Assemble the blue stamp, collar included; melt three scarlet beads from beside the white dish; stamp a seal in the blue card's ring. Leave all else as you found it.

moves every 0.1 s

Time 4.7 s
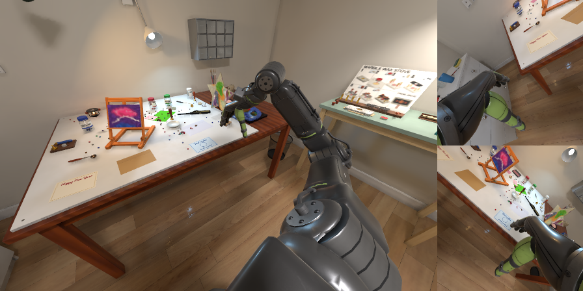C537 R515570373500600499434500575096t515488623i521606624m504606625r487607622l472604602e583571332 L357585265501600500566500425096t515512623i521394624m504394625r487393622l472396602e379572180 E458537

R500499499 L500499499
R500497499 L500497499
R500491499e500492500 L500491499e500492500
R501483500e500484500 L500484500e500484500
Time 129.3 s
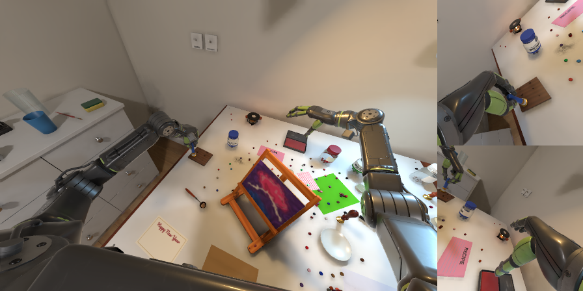C548 R589606377464587535438450560096t515488623i521606624m504606625r487607622l472604602e600588279 L470624366498600500443499418006t515464624i524444625m506442625r490457556l478459551e402594298 E510548

L498503500499547499500
L498502500499547499500
L499503499499547500500
L499503499499547500500
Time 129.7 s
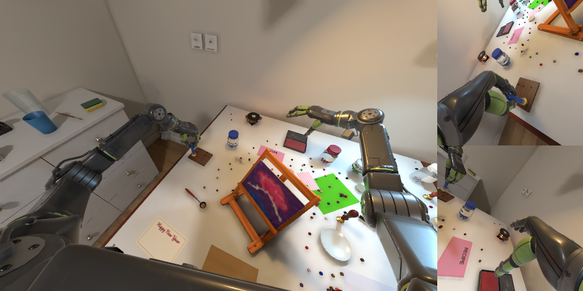C548 R588606377464587535438450560096t515488623i521606624m504606625r487607622l472604602e600588279 L469624366499600500404499474006t515464624i524444625m506443625r490457556l478459551e402589302 E510548

L499503499499547500500
L500503499499548500500
L499504499499548500500
L499504499499547500500
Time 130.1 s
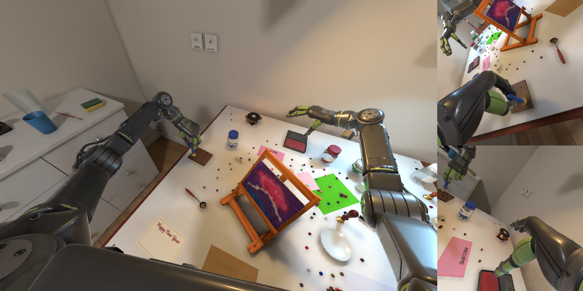C548 R588606377464587535438450560096t515488623i521606624m504606625r487607622l472604602e600588279 L469624367500600500409500542006t515464624i524444625m506442625r490457556l478459551e415584313 E510548

L499503499499546501500
L500503499499533501500
L500503499499515501500
hold
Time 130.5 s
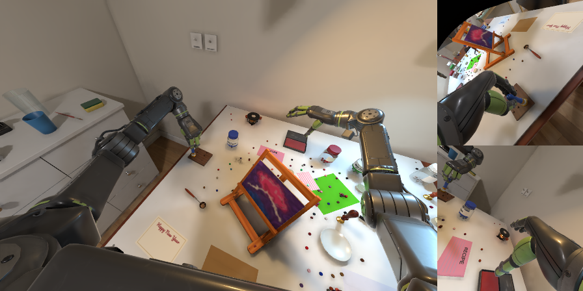C548 R588606377464587535438450560096t515488623i521606624m504606625r487607622l472604602e599588279 L469624367500600500431500573006t515464624i524444625m506442625r490457556l478459551e427578320 E510548

L498503498t502478491i497511495
hold
hold
L500499499500500500500
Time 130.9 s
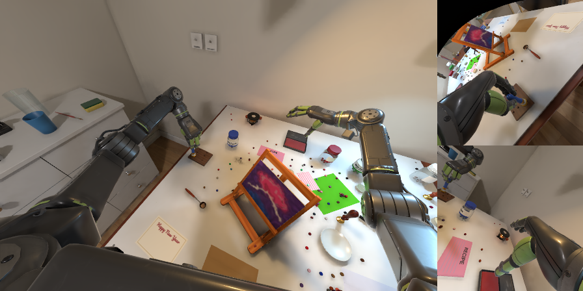C548 R588606377464587535438450560096t515488623i521606624m504606625r487607622l472604602e600588279 L469624367500600500432500573006t515463624i524444625m506442625r490457556l478459551e428578320 E510548

hold
hold
hold
L499499499
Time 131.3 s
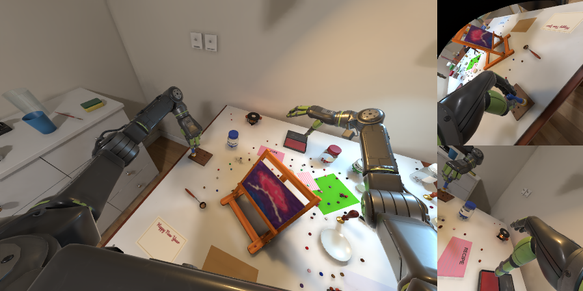C548 R588606377464587535438450560096t515488623i521606624m504606625r487607622l472604602e600588278 L469624367500600500432500573006t515463624i524444625m506442625r490457556l478459551e427578320 E510548

L500499499
hold
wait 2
Lt502486495i498508497m500507497
L499501498t500497499i500502499m500502499
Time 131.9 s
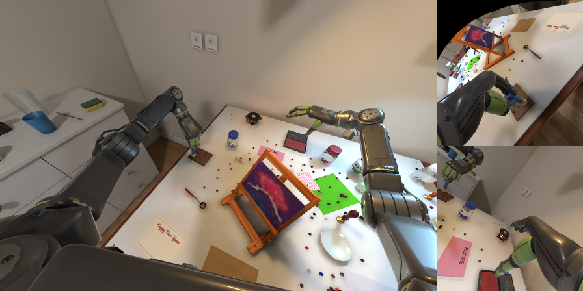C548 R588606377464587535438450560096t515488623i521606624m504606625r487607622l472604602e600588278 L469624367500600500432500573006t515464624i524443625m506442625r490457556l478459551e428578320 E510548

L498502498t500502500i500498500m500498500
Lt500503500i500496500m500496500
Lt500506500i500493500m500493500r500500501l500500501
Lt500509500i500490500m500491500r500500503
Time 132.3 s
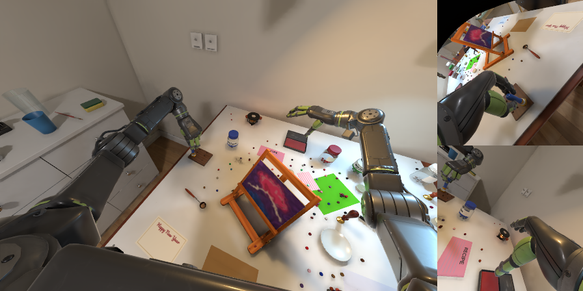C548 R588606377464587535438450560096t515488623i521606624m504606625r487607622l472604602e600588278 L469625366500600500432500573014t515467624i524439625m506438625r490457556l478459551e427578319 E510548

Lt500507500i500493500m500494500r500501504l500502505
Lr500502507l500501503
Ll501503504
Lr500500503l501502503
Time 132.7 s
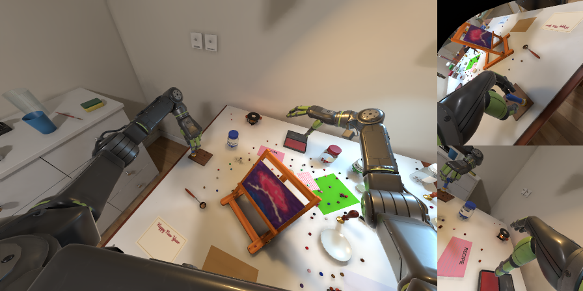C548 R588606377464587535438450560096t515488623i521606624m504606625r487607622l472604602e600588278 L469625366500600500432500573027t515474624i524433625m506432625r490459563l478460556e427578319 E510548

Lr500500502l501501503
Lr500500502
L499499499500493500500
L499500499501472500500r500501501l500499501
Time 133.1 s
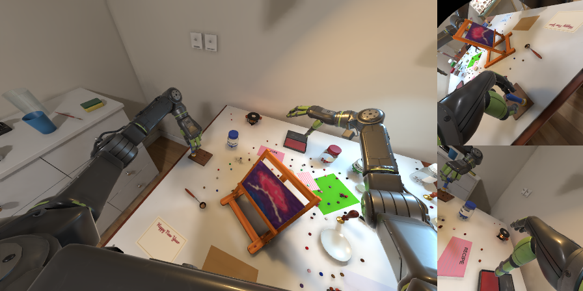C548 R588606377464587535438450560096t515488623i521606624m504606625r487607622l472604602e600588278 L469625366499600500425500566027t515474624i524433625m506432625r490459565l479461558e426579319 E510548

L499500499501453500500
L498499499501445500500
L498498499501444499500
L499497499501445499500
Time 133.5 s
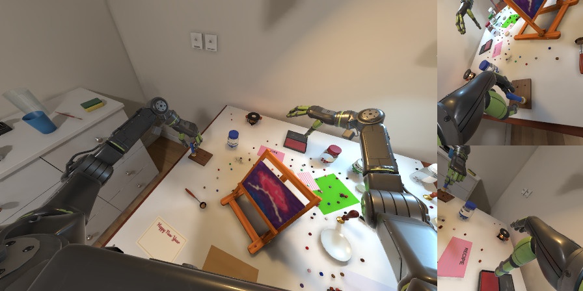C548 R589606377464587535438450560096t515488623i521606624m504606625r487607622l472604602e600588278 L469625366499600500400499492027t515474624i524433625m506432625r490460566l479461559e409588307 E510548

L500497498501447499500e475513473
L501498498501448499500e488519476
L500498498501448499500
L500497498501448500500
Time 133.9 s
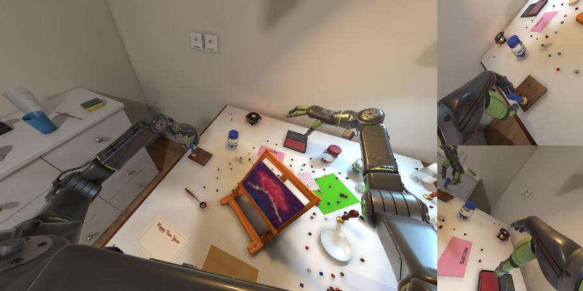C548 R589606377464587535438450560096t515488623i521606624m504606625r487607622l472604602e600588279 L468624366499600500435499424027t515474624i524433625m506432625r490460566l479461559e401594297 E510548

L501497498501447500500e516518497
L502498498501446500500
L501498498501446500500
L501498498501463500500
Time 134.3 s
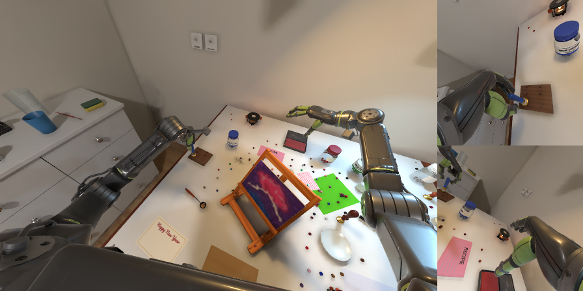C548 R588606377464587535438450560096t515488623i521606624m504606625r487607622l472604602e600588279 L469624365501600501506501400027t515474624i524433625m506432625r490460566l479461559e411602297 E510548

L501498498500485501500
hold
hold
L500499499500500500500
hold
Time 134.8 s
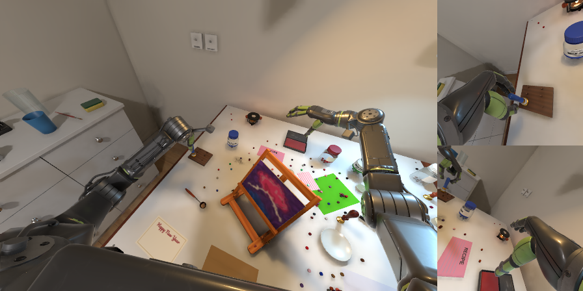C548 R588606377464587535438450560096t515488623i521606624m504606625r487607622l472604602e600588279 L469624365500600501512501401027t515474624i524433625m506432625r490460566l479461559e415603298 E510548

Lt500496500i500504500m500505500
L501500500
L502500500t500496500i500504500
Lt500496500i499504500m500505500
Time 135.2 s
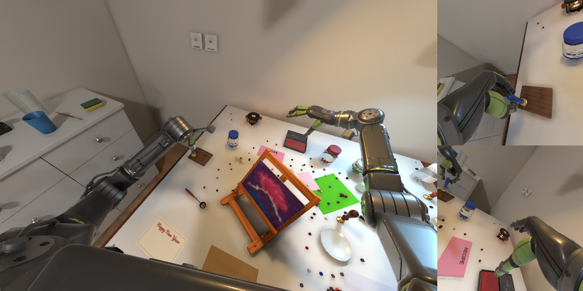C548 R588606377464587535438450560096t515488623i521606624m504606625r487607622l472604602e600588279 L470624366500600500512500401019t515470624i524437625m506437625r490460566l479461559e415604298 E510548

Li500504500m500505500
Lt500497500i500504500m500505500
Lt500497500i500505500m500505500
Lt500496500i500505500m500505500
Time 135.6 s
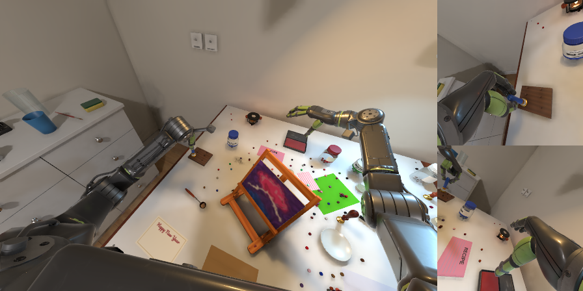C548 R588606377464587535438450560096t515488623i521606624m504606625r487607622l472604602e600588279 L470624366500600500512500401011t515467624i524442625m506442626r490460566l479461559e415604298 E510548

Lt500501500i500505500m500500499
Lt500497499i499501499m500502499
Lt501488496i499504498m500505497r500499498l500500499
Lt502482494i498505497m499508497r500500497l500500497
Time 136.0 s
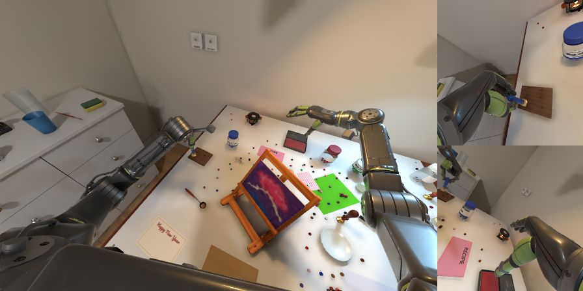C548 R588606377464587535438450560096t515488623i521606624m504606625r487607622l472604602e600588279 L470624366500600500512500401008t515466624i524443625m506443625r490460565l479461559e415604298 E510548

Li499507498l501500497
Lt501486496r500500497
Lr500500497l501499498
Li498507497m500508496l500500498
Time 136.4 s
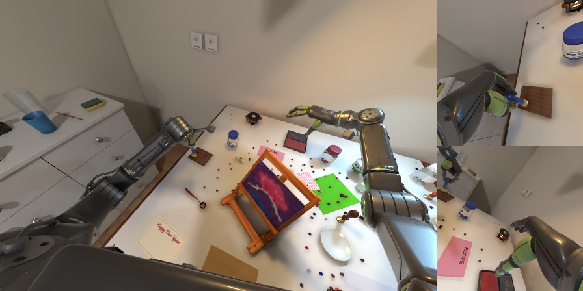C548 R588606377464587535438450560096t515488623i521606624m504606625r487607622l472604602e600588279 L470624366500600500512500401007t516465624i524443625m505444625r490460561l479460555e415604298 E510548

Lr500500497l500500498
Ll500500498
hold
Lr500499498l500499498
L500499499
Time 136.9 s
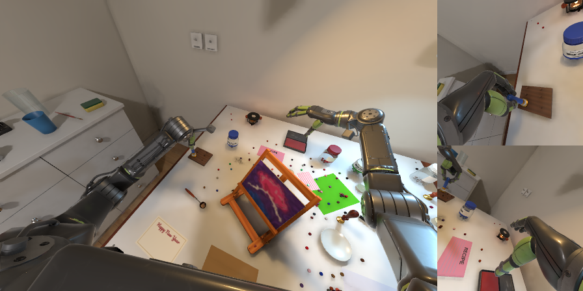C548 R588606377464587535438450560096t515488623i521606624m504606625r487607622l472604602e600588279 L470624366500600500512500401007t515465624i524443625m505444625r490460559l479460553e415604298 E510548

L500501498
L500502498499512500500t500486495m500507497r499499498l500499499
L499502499499531500500
L498502499499543500500t500484494i498508497m500508496r499499499l500499499
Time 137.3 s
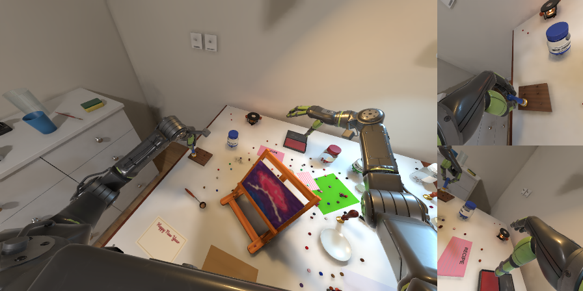C548 R588606377464587535438450560096t515488623i521606624m504606625r487607622l472604602e599588279 L470624366499600500491500400007t515465624i524443625m505444625r490459556l478459551e410602297 E510548

L498503499499547500500t501481493i498510497m500510496r500498499
L498503499499547500500t501480492i498510496m500510495
L498503499499547500500
L498503499499547500500
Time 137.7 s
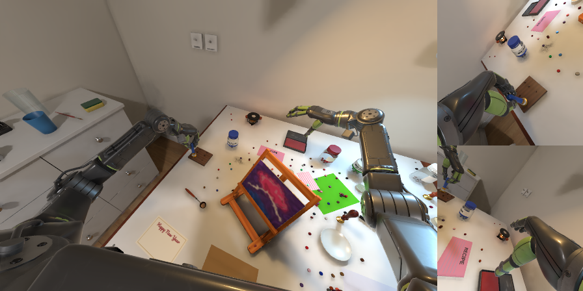C548 R588606377464587535438450560096t515488623i521606624m504606625r487607622l472604602e600588279 L470624366498600500423499436006t516464624i524444625m506444625r490457556l478458551e402594298 E510548

L498503499499547499500
L498503499499547499500
L499504499499547500500
L499504499499548500500
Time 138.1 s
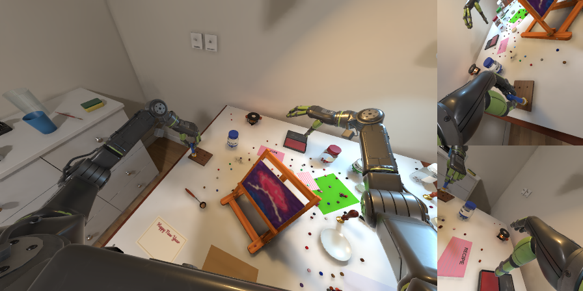C548 R588606377464587535438450560096t515488623i521606624m504606625r487607622l472604602e600588279 L469624366499600501400499499006t516464624i524443625m506444625r490457556l478458551e407590305 E510548

L499504499499548500500
L499503499499547501500
L499503499499547501500
L499503499499542501500
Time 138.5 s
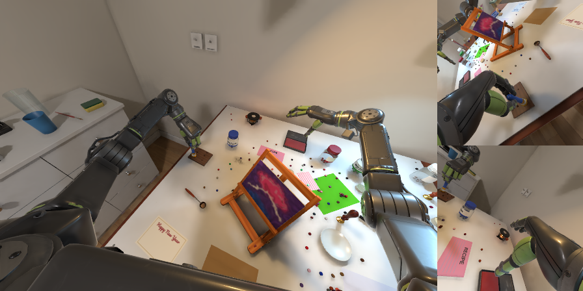C548 R588606377464587535438450560096t515488623i521606624m504606625r487607622l472604602e600588279 L469624366500600501423500563006t516464624i524443625m506444625r490457556l478458551e422582316 E510548

L499503498499524501500t500481492
hold
hold
hold
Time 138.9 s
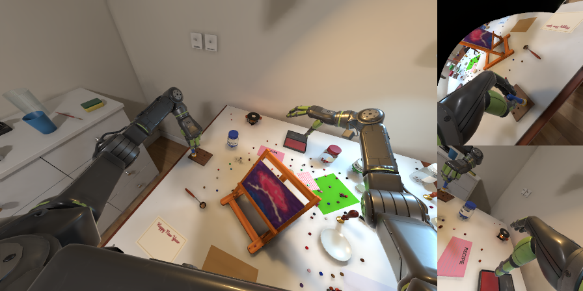C548 R588606377464587535438450560096t515488623i521606624m504606625r487607622l472604602e600588279 L469624366500600500432500573006t516464623i524444625m506444625r490457556l478458551e427580319 E510548

L499499499500500500500
hold
hold
hold
hold
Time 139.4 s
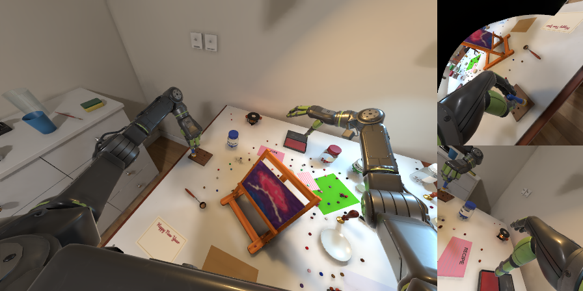C548 R588606377464587535438450560096t515488623i521606624m504606625r487607622l472604602e600588278 L469624366500600500432500573006t515464623i524444625m506444625r490457556l478458551e427580319 E510548

L500499499
hold
hold
Lt499484494i498509497m500509496
L499500499t500493498i499504499m500504499
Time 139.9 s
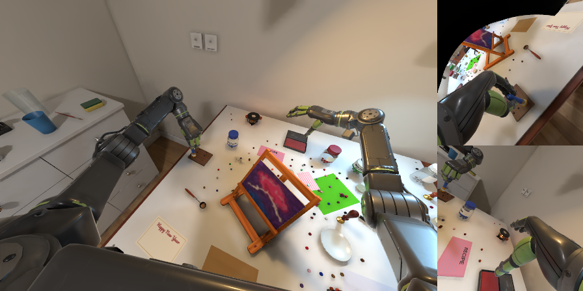C548 R588606377464587535438450560096t515488623i521606624m504606625r487607622l472604602e600588278 L469624366500600500432500573006t515465623i524443625m506444625r490457556l478458551e427579319 E510548

L498502498t500501500i500499500m500499500
Lt500503500i500497500m500497500
L499502499t500504500i500495500m500495500
Lt500508500i500491500m500490500r500502504l500501503
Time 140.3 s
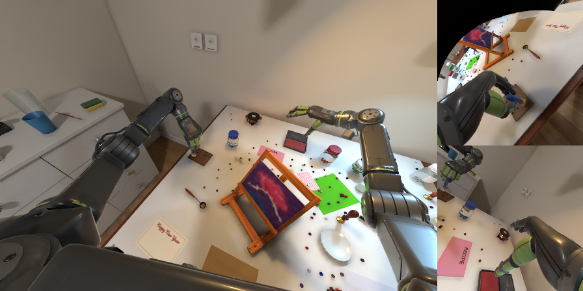C548 R588606377464587535438450560096t515488623i521606624m504606625r487607622l472604602e600588278 L469625366500600500432500573012t515468623i524441625m506441625r490457556l478458551e427580319 E510548

Li500492500m500491500
Lt500504500m500494500r500502507l501502506
Ll500501503
Lt500500501l500500503
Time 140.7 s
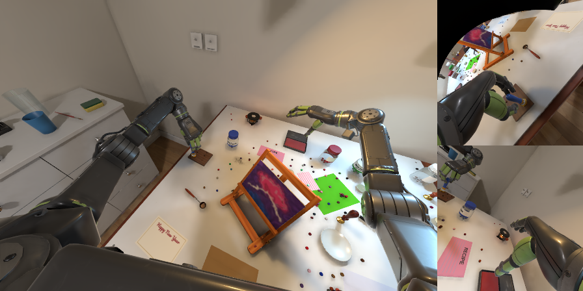C548 R588606377464587535438450560096t515488623i521606624m504606625r487607622l472604602e600588278 L469625366500600500432500573027t515474624i524433625m506432625r490459562l478460556e427580319 E510548

L499499499500499500500r500500502l500500502
L500499499500482500500r500500502
L500500499501459500500r500500502
L498500499501447500500r500500502l501500501
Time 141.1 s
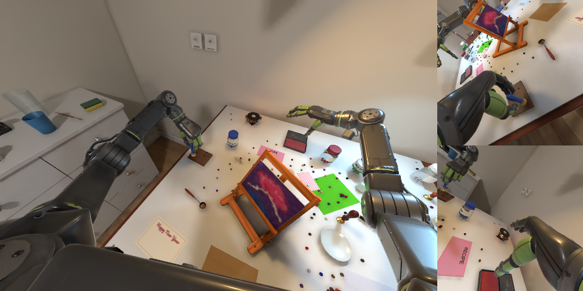C548 R588606377464587535438450560096t515488623i521606624m504606625r487607622l472604602e600588278 L469625366499600500409499541027t515474625i524433625m506432625r490459565l478460558e420584315 E510548

L497498499501444499500
L499497500501444499500
L500498499501446499500l500501501
L500498499501448499500
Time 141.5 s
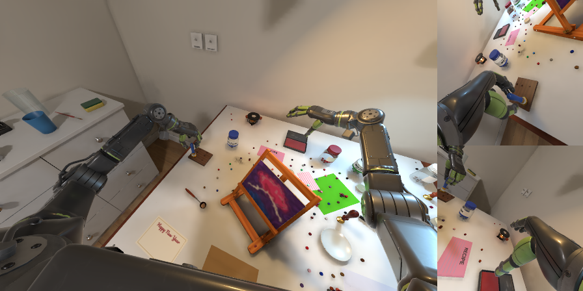C548 R589606377464587535438450560096t515488623i521606624m504606625r487607622l472604602e600588279 L469625366499600500408499462027t515474625i524433625m506432625r490459566l479461559e405592302 E510548

L500497498501448499500
L500497498501448499500e500514487
L501498498500448499500
L501498498500447500500
